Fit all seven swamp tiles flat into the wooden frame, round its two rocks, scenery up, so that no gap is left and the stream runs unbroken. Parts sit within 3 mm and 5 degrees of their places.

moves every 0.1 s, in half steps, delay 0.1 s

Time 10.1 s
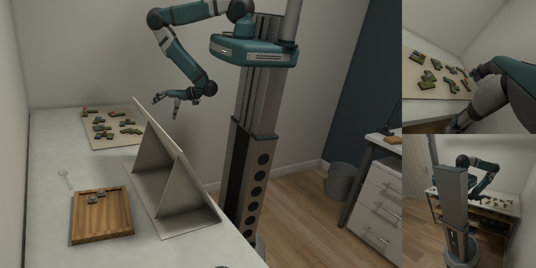C525 R466615561453588506415453522096t515488623i521606624m504606625e455519568

B506501538
R500500502 B505501531
B504501524
B503501517
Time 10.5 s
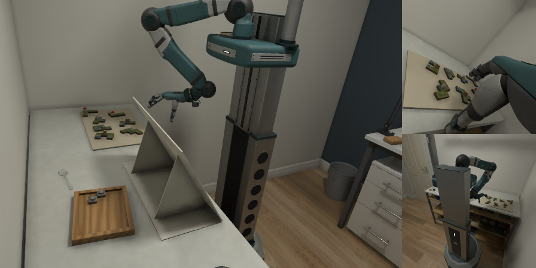C525 R464615550453588501413453512096t515488623i521606624m504606625e452519556

B502501509
hold
hold
hold
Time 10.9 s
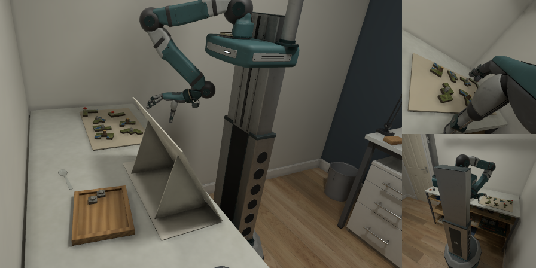C525 R463615548453588500412453510096t515488623i521606624m504606625e451519553

Ri501511495 B500500500
Ri502509496
Ri503508496
Ri502508496
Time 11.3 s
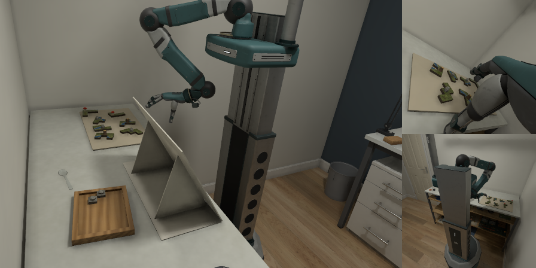C525 R463615548453588500412453510096t515488623i522612622m504606625e451519553

hold
Ri501508496
Ri501508495
Ri501508495
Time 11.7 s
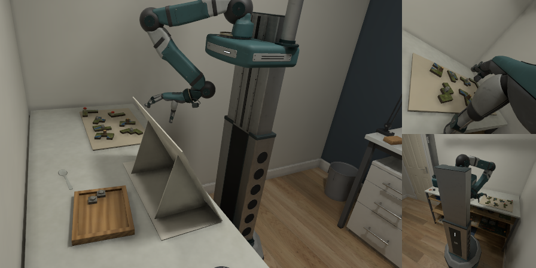C525 R463615548453588500412453510096t515488623i524619618m504606625e451519553

Ri501508495
Ri501508495
Ri501507494
Ri501507494
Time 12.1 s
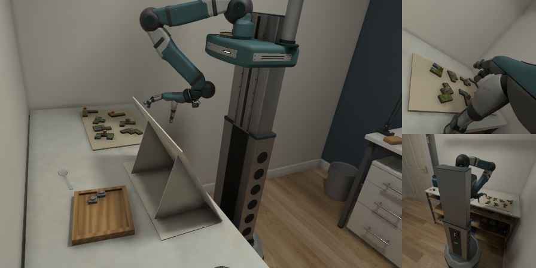C525 R463615548453588500412453510096t515488623i525627613m504606625e451519553

R498500500i501507494
R487504494499498496500i501507494
R470510489500494490500i500507494
R443520480501490484500i500507494
R421530470500488476500i500507493
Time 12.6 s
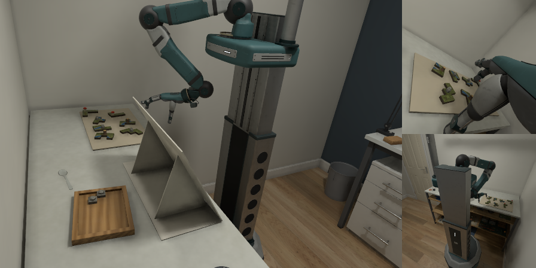C525 R461616547455589499411456508096t515488623i526633608m504606625e450516551

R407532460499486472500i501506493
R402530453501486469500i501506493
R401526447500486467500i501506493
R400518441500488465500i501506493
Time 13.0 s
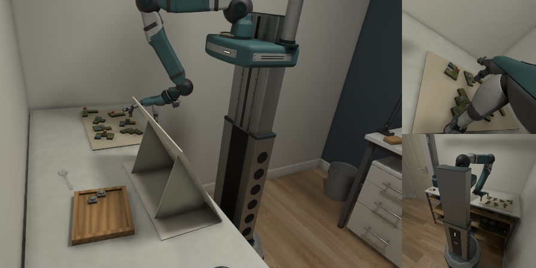C525 R446622541470595496405470501096t515488623i526639603m504606625e449500544

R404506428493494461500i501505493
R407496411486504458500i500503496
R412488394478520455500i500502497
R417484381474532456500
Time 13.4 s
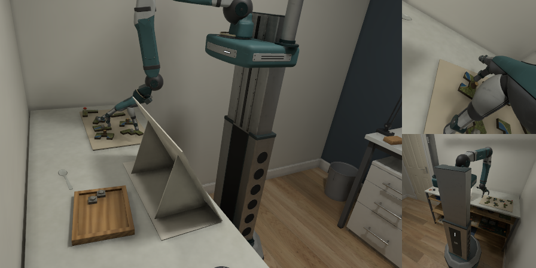C525 R424626525498599490400498496096t515488623i527643598m504606625e451486534

R437480365474538456500
R459478355476542460500
R485478352483542460500
R504478353487544462500
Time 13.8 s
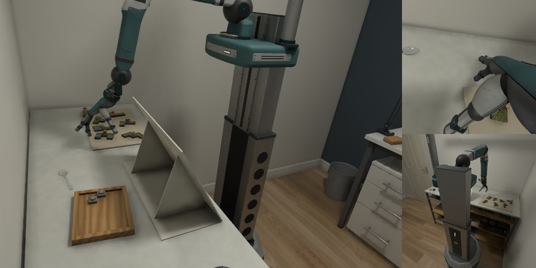C525 R411622497523592469406529519096t515488623i527643598m504606625e455483521

R523480358492544465500
R538482365498544466500
R549490369502546469500
R552498373505546473500
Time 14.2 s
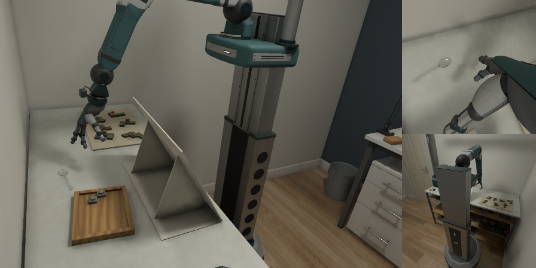C525 R415617468534583455427553543096t515488623i527643598m504606625e462485506

R559502377504548479500
R566502384503548485500
R574502391502548491500
R575504397501548496500
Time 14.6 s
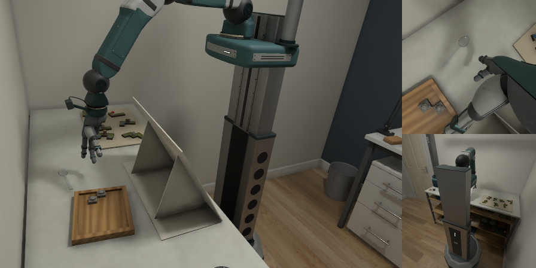C525 R427617442530579447454561565096t515488623i527643598m504606625e471491492

R573510401499550496500
R572514405500550498500
R573514409502550498500
R575512411502548498500
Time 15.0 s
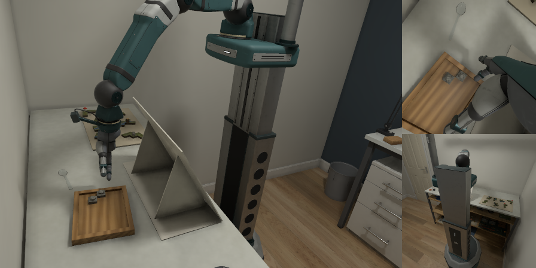C525 R441619421512579440481561577096t515488623i527643598m504606625e482497480

R577508419502540498500
R572506428502532500500
R557504447500520500500
R541504466500510500500
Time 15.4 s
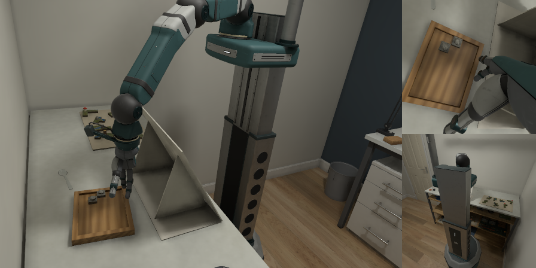C525 R456621404496580440505560580096t515488623i527643598m504606625e493506473

R521500484
hold
hold
hold
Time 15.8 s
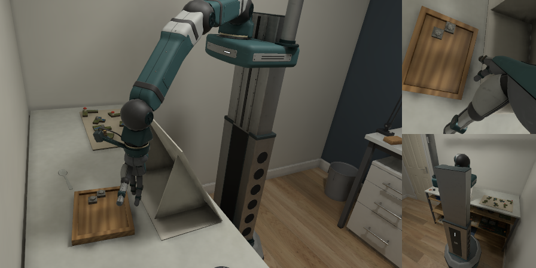C525 R462621400493580440509560579096t515488623i527643598m504606625e497509471

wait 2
Re500498498
Re500496498
R500498500e500496498
Re498494498
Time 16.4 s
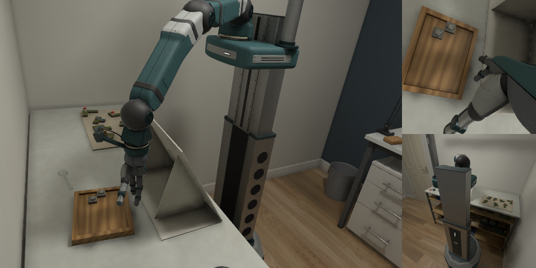C525 R462622400493580440509560579096t515488623i527643598m504606625e497508471

Re498498498
Re498498498
Re498498498
Re498500500
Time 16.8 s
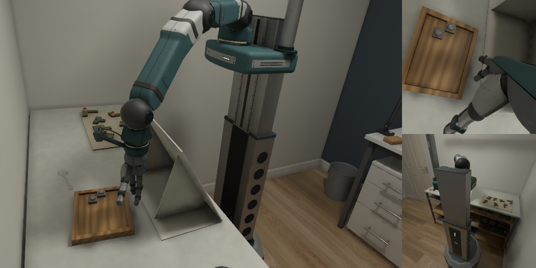C525 R462621400493580440509560579096t515488623i527643598m504606625e497508471

hold
hold
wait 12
R500508500
R502516500
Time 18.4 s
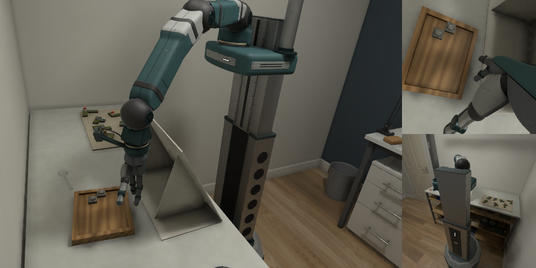C525 R462621400493580440509560579096t515488623i527643598m504606625e497508471

R502530502
R502538502
R498540500
R496534499
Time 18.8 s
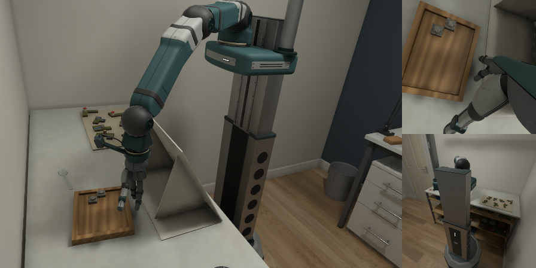C525 R462625400493580440509560579096t515488623i527643598m504606625e497513471

R494522499
R494512499
hold
hold
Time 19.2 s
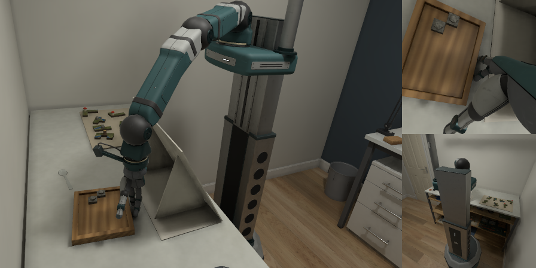C525 R461631400493580440509560579096t515488623i527643598m504606625e497520472

hold
R500500500
R497500496
R493500495
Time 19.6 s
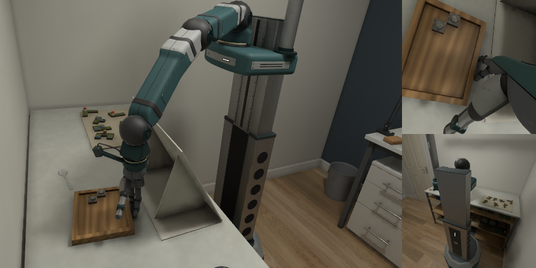C525 R461632400493580440509560579096t515488623i527643598m504606625e497521472

R489500496
R489500496498500500500
R487500494i502505492
R487498494498502500500
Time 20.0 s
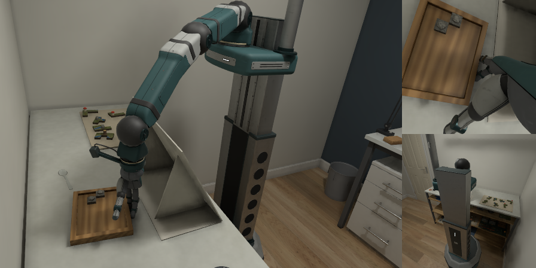C525 R459632399493580440509560579096t515488623i526643597m504606625e497523473

R487500496496502501500i503505492
R489498496494502503500i503505492
R489498498i502505492m501499500
R489498498496502503500i501505492
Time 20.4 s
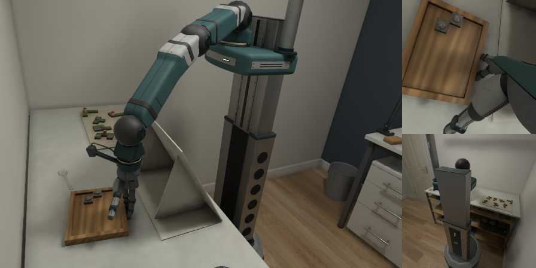C525 R457631398491578439509562578096t515488623i528647593m504607625e496525474

R489498496496502503500i499505492
R489496496496502503500i499500500
R489496496496502503500i498496506
R489496498496502503500i499493509
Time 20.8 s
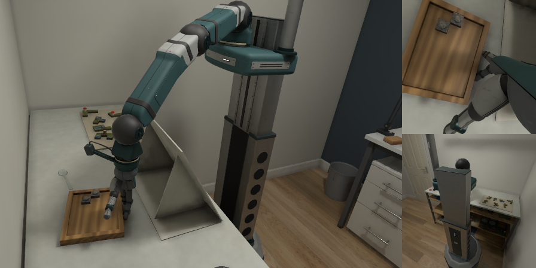C525 R454631397489577437510564576096t515488623i528650587m504606625e496525474

R489498498496500503500i499494508m501499501
R489498498496500503500
R489498498496502503500i500498503m500500501
R487498496496502503500i501497503
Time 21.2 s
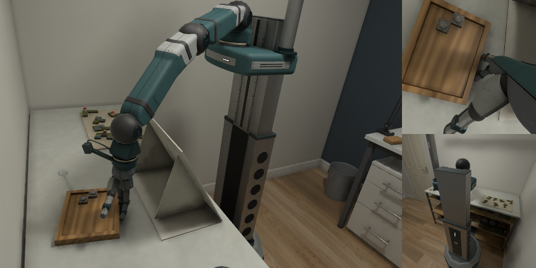C525 R452630396488575435509566574096t515488623i526644596m505606626e495524474

R487498496496502503500i501497503m499501499
R489500498496502503500i502497503
R493498497i502499501
R498500498498500500500i502501499
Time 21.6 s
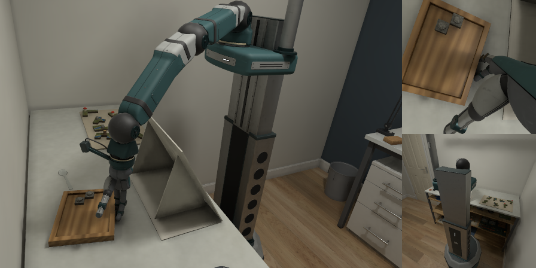C525 R450630396486573433510568572096t515488623i527642599m504606625e494524474

Ri502503497
Ri502504495
Ri501504495
R500496502i499502497
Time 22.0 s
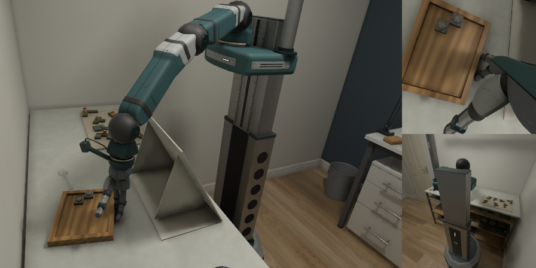C525 R450630395485573433510569572096t515488623i528644596m504607625e494524475

R502490502i498499501
R504478501500498500500i498497503
R507464503500496500500i499498503
R496452513500490502500i500499502
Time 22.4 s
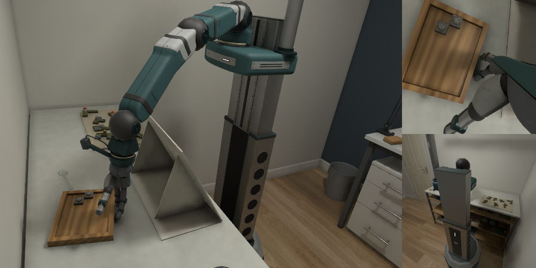C525 R450627395486572432509569572096t515488623i527644595m504607625e494521474

R479452530502478502500
R459460552505462503500
R444470573507448505500
R432478586507440505500
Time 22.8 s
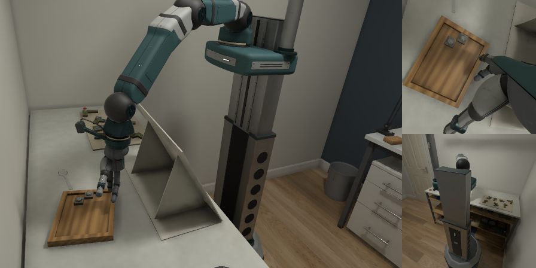C525 R447619401495573432497568573096t515488623i527644597m504607625e490506475

R425482593509438504500
R423482600509438504500
R420482606507438505500
R418480608507440505500
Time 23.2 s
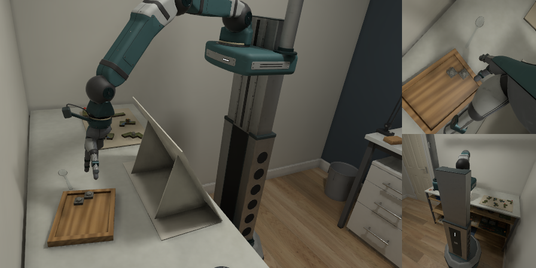C525 R433615420520577439463563568096t515488623i527644597m504607625e479497483

R417482613507440503500
R420480616509438502500
R427480621509438502500
R430476627506438501500
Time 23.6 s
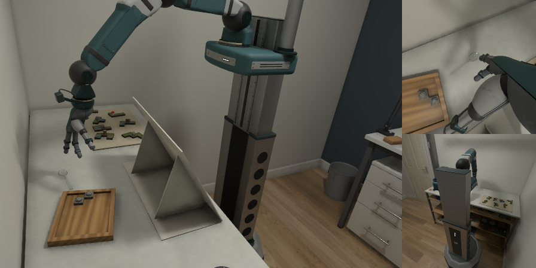C525 R416611446543581459433558546096t515488623i527644597m504607625e468493495

R429474633506438501500
R427472637506436501500
R431472643506436501500
R436474650506436499500
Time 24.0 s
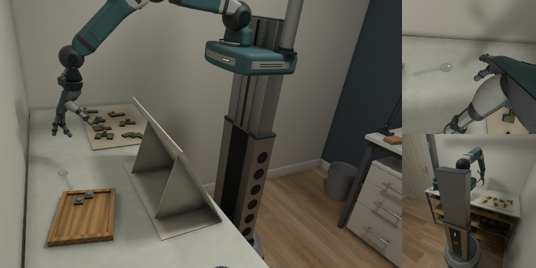C525 R403606471553583481420556520096t515488623i527644597m504607625e460490510

R437478658506436499500
R442482663506434499500
R449482664506436497500
R456480662504436497500
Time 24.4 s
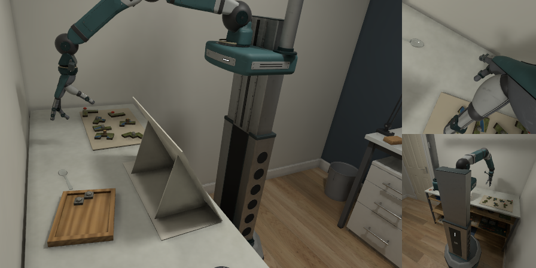C525 R389601508555582513420557480096t515488623i527644597m504607625e454490526

R460476662504438497500
R468474658502440498500
R479476652502444498500
R490478648502446498500
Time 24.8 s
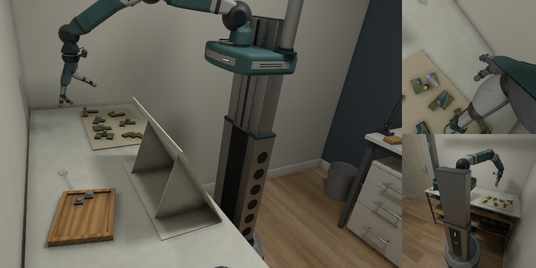C525 R382596542546581537436559451096t515488623i527644597m504607625e451492542

R496478647502448498500
R502478642502450498500
R511480636500454498500
R515484613500464498500
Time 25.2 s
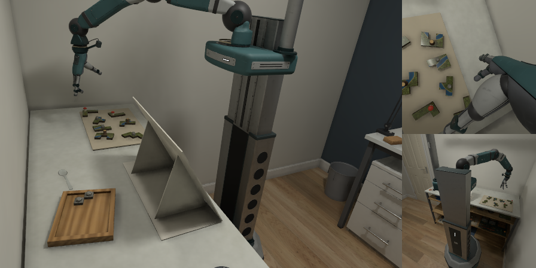C525 R381592572531580552458560432096t515488623i527644597m504607625e451491556

R515490581500476498500
R508496545500486500500
R503498518
R500500502500498500500
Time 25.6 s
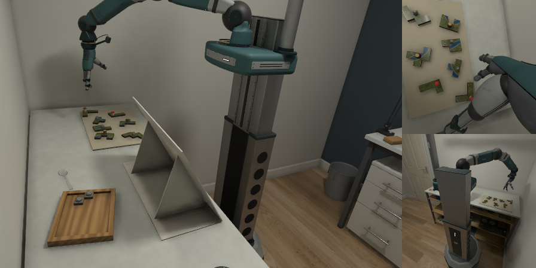C525 R383590587523580556470560426096t515488623i527644597m504607625e453489565

hold
hold
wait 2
R500506500e500506500
R500520500e500520500
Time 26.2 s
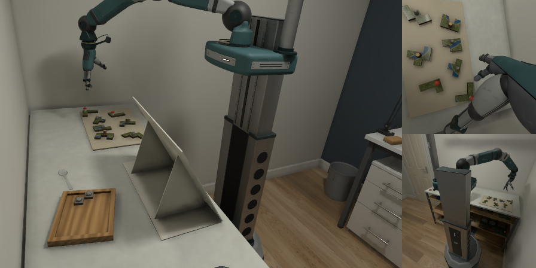C525 R383590587523580556470560426096t515488623i527644597m504607625e453489565

R500536500e500536500
R500548500e500546500
R500552500e500550500
R500550500e500548500
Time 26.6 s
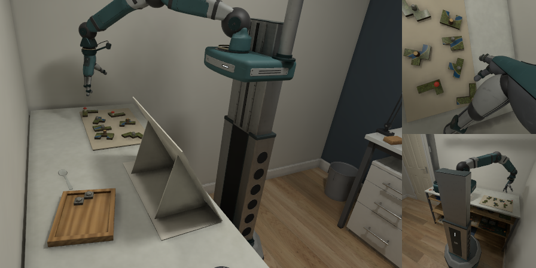C525 R383597587523580556470560426096t515488623i527644597m504607625e452495565

R500544500e500544500
R500542500e500542500
R500542500e500542500
R500540500e500540500
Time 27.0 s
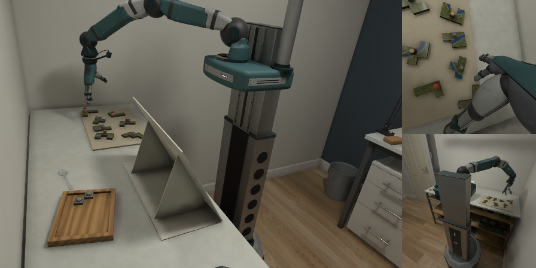C525 R383608587523580556470560426096t515488623i527644597m504607625e452505565

R500538500e500538500
R500538500e500538500
R500538500e500538500
R500536500e500538500
